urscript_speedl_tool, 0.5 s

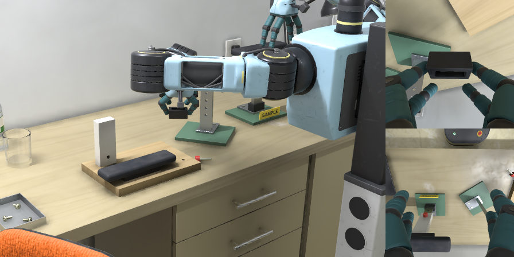R 284 422 1791, 0 100 0, -77 0 -64, 112, tips 19 -66 131, 19 66 131, -19 66 131, -19 -66 131. L -32 606 1687, -5 83 55, -100 -2 -6, 52, tips 19 34 131, 19 -34 131, -19 -27 130, -19 28 130. Base. Camera 752, 1 37 93, 100 -2 0

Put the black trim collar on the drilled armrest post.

speedl(in_tool([0.000, -0.002, 0.000, 0.00, 0.00, 0.00]), a=5) # right
rq_move(0) # right
set_thumb([0.000, 0.000, 0.000]) # right
set_index([0.000, 0.000, 0.000]) # right
set_middle([0.000, 0.000, 0.000]) # right
set_ring([0.000, 0.000, 0.000]) # right
speedl(in_tool([-0.205, -0.131, 0.015, 0.20, -0.09, 0.37]), a=5) # left
rq_move(174) # left
set_thumb([0.000, 0.000, 0.001]) # left
set_index([0.000, 0.003, 0.002]) # left
set_middle([0.000, 0.000, 0.001]) # left
set_ring([0.000, 0.000, 0.001]) # left
set_base([0.000, 0.000, 0.000])
